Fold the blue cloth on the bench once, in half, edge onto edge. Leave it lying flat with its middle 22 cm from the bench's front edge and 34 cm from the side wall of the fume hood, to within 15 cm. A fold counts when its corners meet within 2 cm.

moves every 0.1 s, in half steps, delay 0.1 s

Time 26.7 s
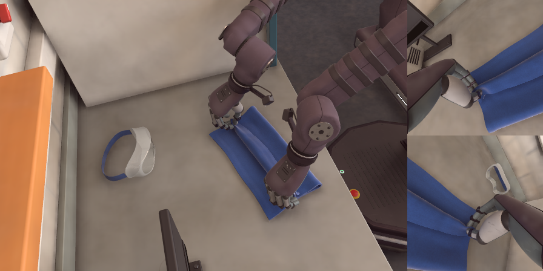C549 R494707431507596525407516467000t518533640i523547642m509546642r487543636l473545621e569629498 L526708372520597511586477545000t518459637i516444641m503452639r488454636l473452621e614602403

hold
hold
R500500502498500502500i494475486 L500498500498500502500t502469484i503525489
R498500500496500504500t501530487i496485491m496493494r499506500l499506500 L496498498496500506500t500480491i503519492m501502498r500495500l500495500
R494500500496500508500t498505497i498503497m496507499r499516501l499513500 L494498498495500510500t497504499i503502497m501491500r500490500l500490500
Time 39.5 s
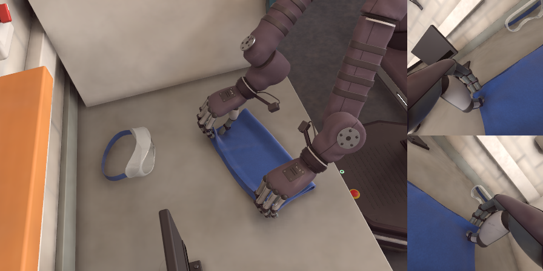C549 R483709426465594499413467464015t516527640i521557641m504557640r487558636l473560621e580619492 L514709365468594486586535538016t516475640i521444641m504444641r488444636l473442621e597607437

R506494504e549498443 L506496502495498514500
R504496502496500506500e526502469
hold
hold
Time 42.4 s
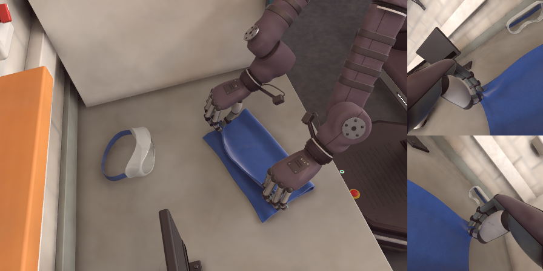C549 R487703427469595502411472464000t515536640i522546641m504546641r487542636l473545621e582614495 L518704367473596488587529540000t516467640i523454642m507456641r487458636l472455621e603601436

R521466509511500479500 L519468509509498479500
R521466511511500479500 L519468509509498479500
R521468509511502479500 L519468509511498479500
R519470509511502481500 L520468507509498479500
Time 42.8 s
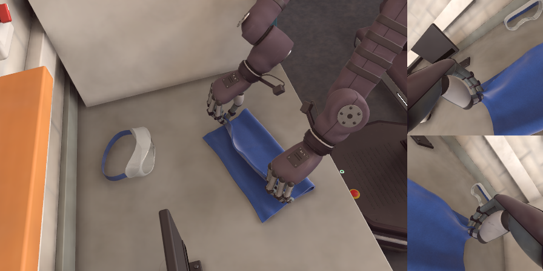C549 R491698429481598509408486463000t515536640i522546641m504546641r487542636l473545621e579614502 L521699368486599493589516543000t516467640i523454642m507456641r487458636l472455621e614595426

R517472509511502481500 L518470507509498479500
R517474509509502483500 L516470507507498482500
R515476509509502483500 L517472509507500484500
R514478507507502486500 L517474509507500486500e518504465
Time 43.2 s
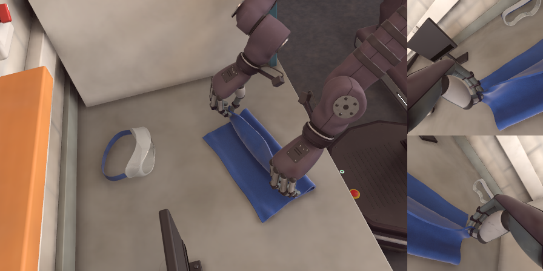C549 R495693431492598516407499464000t515536640i522546641m504546641r487542636l473545621e577615504 L525694369498600499589502545000t516467640i523454642m507456641r487458636l472455621e624593412

R512480505507500488500 L514480507507500488500
R510484505506500492500 L510484505505498490500
hold
L502496506502500498500
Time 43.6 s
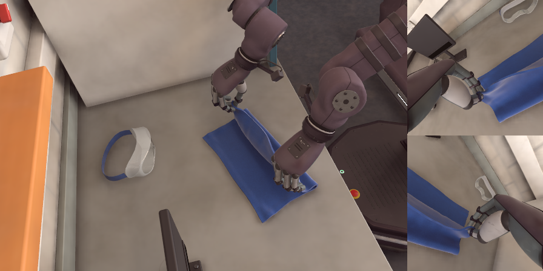C549 R497689432500598520407508464000t515536640i522546641m504546641r487542636l473545621e576616503 L528690371506600503589493545000t516467640i523454642m507456641r487458636l472455621e627593408

hold
L502498502
hold
hold
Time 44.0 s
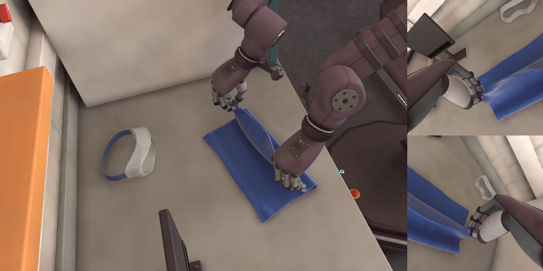C549 R497689432501598521407508464000t515536640i522546641m504546641r487542636l473545621e576616503 L528690371507600504589492545000t516467640i523454642m507456641r487458636l472455621e627593407

hold
hold
R500496502 L500496500
L496496498
R498494500 L494494494
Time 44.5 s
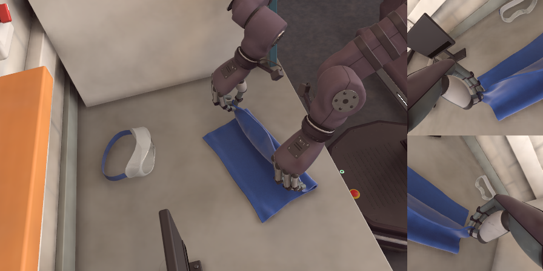C549 R497689432501598521407508464000t515536640i522546641m504546641r487542636l473545621e576616503 L528689371507600504589492545000t516467640i523454642m507456641r487458636l472455621e627593407

R496494500 L492494494
R494494500 L490492493
R496494502 L490492495
R496494502 L492492494
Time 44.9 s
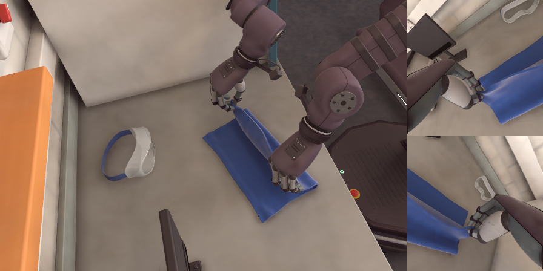C549 R496688432501598521407508464000t515536640i522546641m504546641r487542636l473545621e575617503 L526689369507600504589492545000t516467640i523454642m507456641r487458636l472455621e626594407

R498494500 L494494494
hold
hold
hold
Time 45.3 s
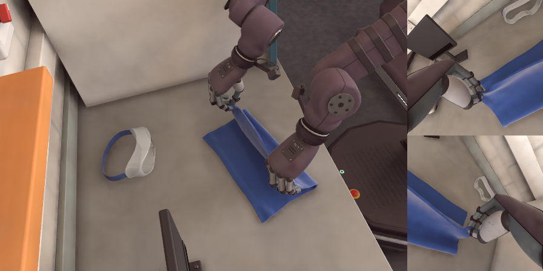C549 R495687431501598521407508464000t515536640i522546641m504546641r487542636l473545621e575618502 L524688368507600504589492545000t516467640i523454642m507456641r487458636l472455621e625595406

L500496504
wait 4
R500498506
R498496508 L500498506
R494496508 L498498508
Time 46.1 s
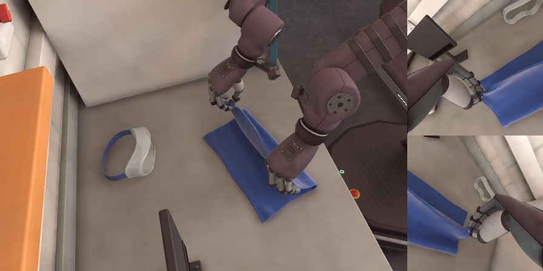C549 R495687431501598521407508464000t515536640i522546641m504546641r487542636l473545621e575618502 L524688368507600504589492545000t516467640i523454642m507456641r487458636l472455621e624595406

R494494508 L499498510
R494496508 L498496508
R496494508 L498496506
hold
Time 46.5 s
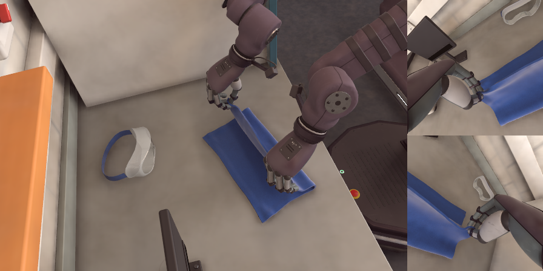C549 R494687433501598521407508464000t515536640i522546641m504546641r487542636l473545621e575618503 L524688369507600504589492545000t516467640i523454642m507456641r487458636l472455621e624595407

L500498504
hold
hold
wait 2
R496498500 L498498500
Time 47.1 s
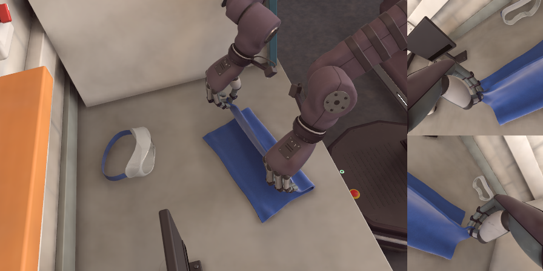C549 R494687433501598521407508464000t515536640i522546641m504546641r487542636l473545621e574618503 L523688369507600504589492545000t516467640i523454642m507456641r487458636l472455621e624595407

R492500496 L494498496
R486502493 L488500495
R483504491 L486502493
R483506491 L486506493
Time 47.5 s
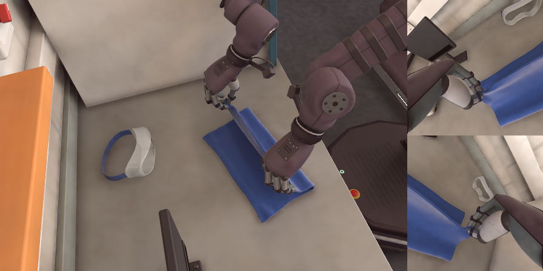C549 R492687432501598521407508464000t515536640i522546641m504546641r487542636l473545621e574620502 L522688369507600504589492545000t516467640i523454642m507456641r487458636l472455621e623596407

R486510493 L488510493
R488514495 L490512495
R490516497 L492512496
R492516498 L494514498
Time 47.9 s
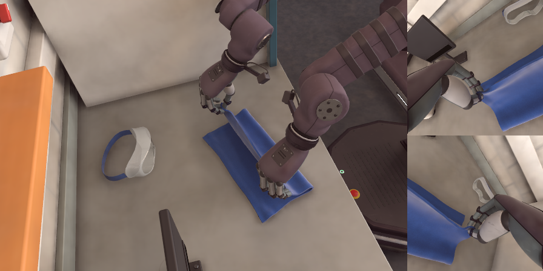C549 R489689430501598521407508464000t515536640i522546641m504546641r487542636l473545621e572624499 L519690367507600504589492545000t516467640i523454642m507456641r487458636l472455621e619598406

R494514498 L496512500
hold
R500504502
L502498502
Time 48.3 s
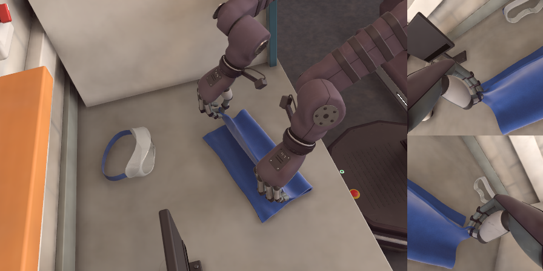C549 R488692429501598521407508464000t515536640i522546641m504546641r487542636l473545621e571627498 L518693366507600504589492545000t516467640i523454642m507456641r487458636l472455621e617599406

hold
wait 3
R500504500 L500504502
R496510498 L496510500
R492516496 L492516496
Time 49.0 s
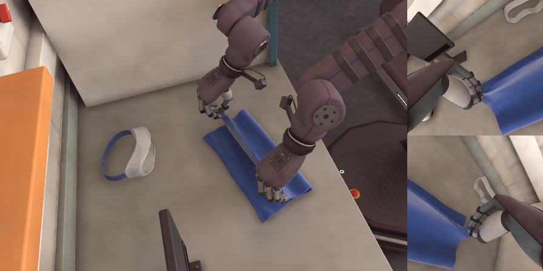C549 R487692429501598521407508464000t515536640i522546641m504546641r487542636l473545621e570627498 L518693366507600504589492545000t516467640i523454642m507456641r487458636l472455621e617599406

R490518497 L490520497
R490522495 L490522495
R488524495 L488524495500500498500
R488526493 L486524495
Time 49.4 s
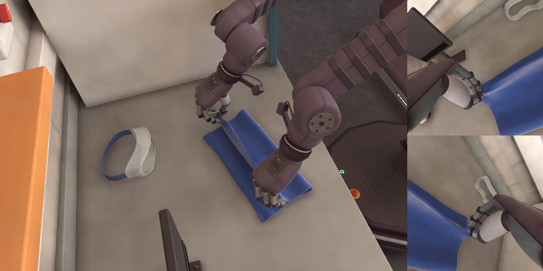C549 R485696428501598521407508464000t515536640i522546641m504546641r487542636l473545621e569631496 L516697365507600504589492545000t516467640i523454642m507456641r487458636l472455621e614601405

R486526493 L484524495
R488526493 L486526493
R488524495 L486524493500500500500
R488524495 L488522495
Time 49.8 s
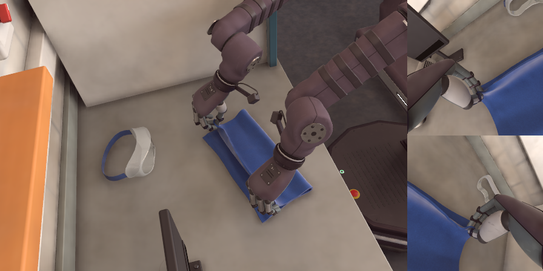C549 R483701426501598521407509464000t515536640i522546641m504546641r487542636l473545621e567637493 L513702364508600504589491545000t516467640i523454642m507456641r487458636l472455621e610604404

R490522495 L490520495
R492518496 L492518496500500500500
R494514496 L494514498
R496508500 L496508500
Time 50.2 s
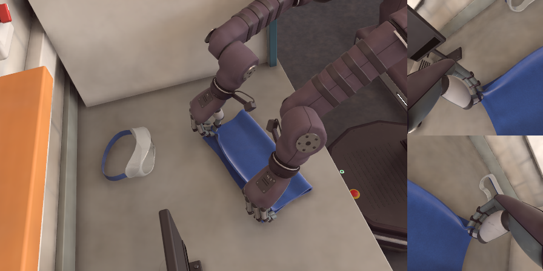C549 R480705425501598521407509464000t515536640i522546641m504546641r487542636l473545621e566643491 L511706362509600505589490545000t516467640i523454642m507456641r487458636l472455621e606608403

hold
hold
hold
hold
hold
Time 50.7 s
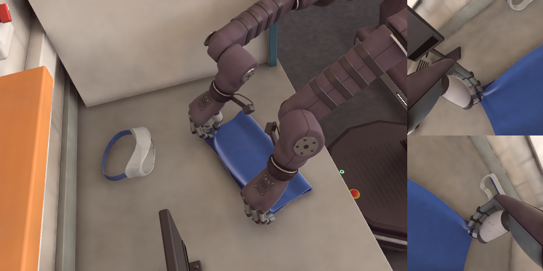C549 R479707424501598521407508464000t515536640i522546641m504546641r487542636l473545621e566645490 L510708362508600505589490545000t516467640i523454642m507456641r487458636l472455621e605609403

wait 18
Rt505537482i496481489m501490494r500504500l499503500 Lt503462482i495521488m498509494r500497500l500497500
Rt502512494i498500497m500506499r500510500l499514501 Lt501486494i498500496m498494499r500490500l499485502
Rt501483500i500522500m500525501r497529501l499526501 Lt499515500i500477500m498477501r499470502l499473501
Rt501471500i500527500m499529500r499530501l499528500 Lt500526500i499475499m500473500r499470501l500472499
Rt501466500i499527499m500523499r501521500l501518499 Lt500532500i498475498m500476499r501480499l501482498
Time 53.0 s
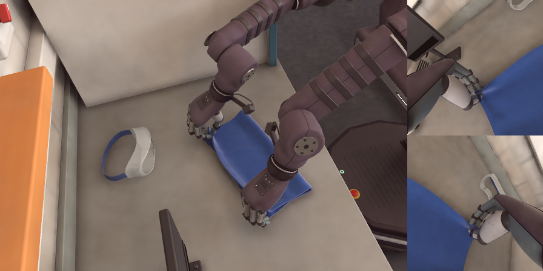C549 R479707424501598521407508464014t515531639i522559641m504562641r486562637l472565622e566645490 L510708362508600505589490545014t515471639i522441642m504442641r487438638l471434623e605609403

Rt500483499i499513499m500509499r502509499l501509499 Lt500516499i499487498m500486499r501491498l501491499
Rt499496500i499503500r501503499l501504499 Lt500504500i500495500m500494501
Lm500498501r500498500l500498500
Rt500501500 Lt500498500
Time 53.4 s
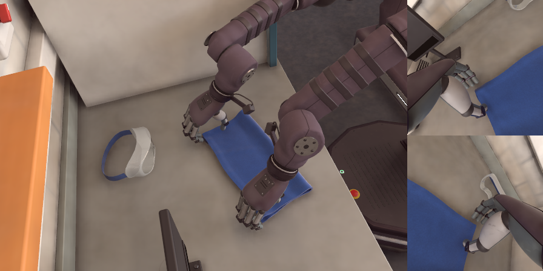C549 R479707424501598521407508464056t515507640i521577641m504577641r487577636l472579621e566645490 L510708362509600505589490545056t515494640i521423640m504423641r487423636l473421621e605609403

hold
R500496500 L498494500
R494492498498500504500 L494490498498500502500
R488488495496500506500 L488484495498500504500
R482484493494502508500 L484482493496502506500
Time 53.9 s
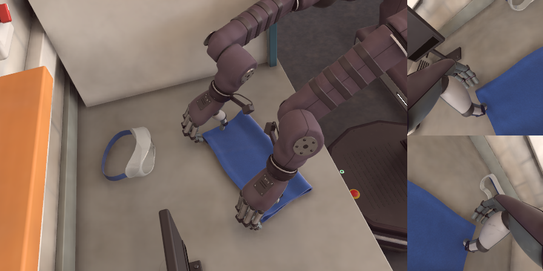C549 R479706424500598520407508464054t515507639i521576641m504577641r487577636l472580621e566645490 L509707361508600504589491545054t515492639i521423641m504423641r488423636l472420621e605609403

R479480491495502510500 L479478491496502508500
R481474491495502510500 L479474491496502508500
R484466495495500512500 L484466493496500508500
R490462497493500512500 L490460497494500508500
